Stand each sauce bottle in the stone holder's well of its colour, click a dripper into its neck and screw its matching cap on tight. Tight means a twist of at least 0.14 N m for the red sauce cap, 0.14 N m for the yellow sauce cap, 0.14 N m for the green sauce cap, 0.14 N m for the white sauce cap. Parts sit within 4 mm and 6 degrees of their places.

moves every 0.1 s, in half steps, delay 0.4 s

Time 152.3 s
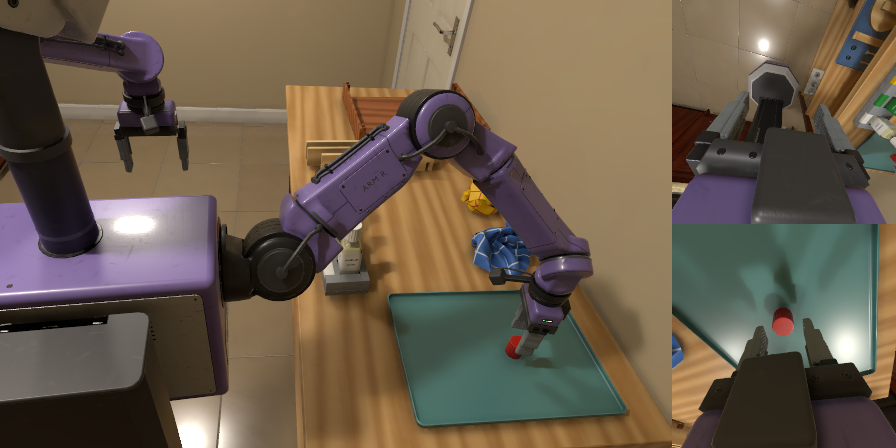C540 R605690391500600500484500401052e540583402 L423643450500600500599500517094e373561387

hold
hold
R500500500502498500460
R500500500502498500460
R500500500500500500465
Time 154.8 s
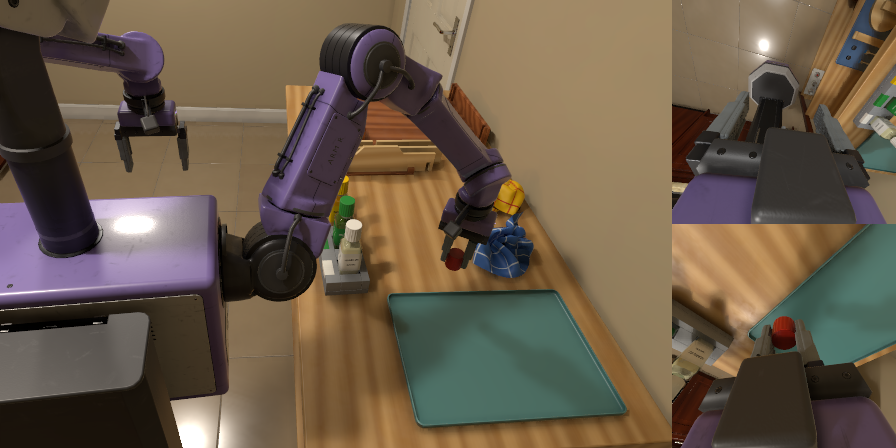C540 R571671429500600500596500474032e509563405 L423643450500600500599500517094e373561387

R429470582502382502500e479492494
R427470583500382500500e491494493
R427468585500382500500e503496490
R425468587500382500500e509500495
R423468589502382502500e514504500
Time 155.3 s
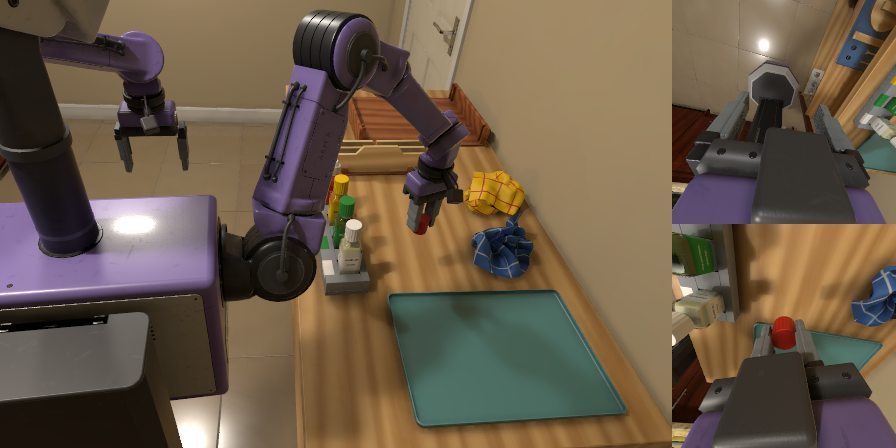C540 R556665446500600500584500554032e503560405 L423643450500600500599500517094e373561387

R420468593502382502500e515508510
R415466600502384502500
R409468605500388500500
R407474607500394500500
R416492598502412502500
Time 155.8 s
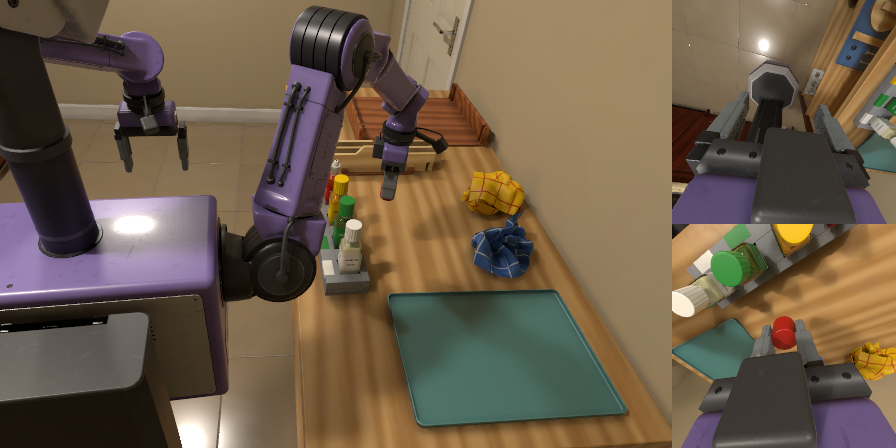C540 R538658467500600499499501600032e503560404 L423643450500600500599500517094e373561387

R429508582502432502500
R454520553502456502500
R475524529502474502500
R491520511502488502500
R498510502
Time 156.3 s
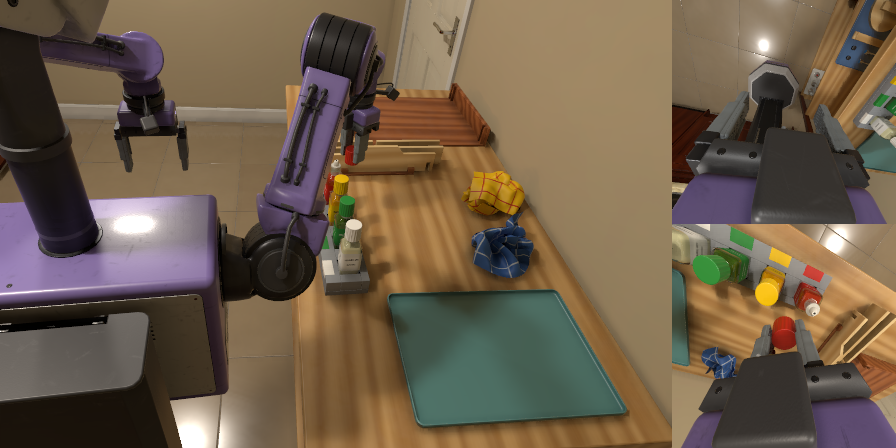C540 R520652488501600499430501572032e505565412 L422643450500600500599500517094e373561387

hold
hold
hold
R498510500
R500520498
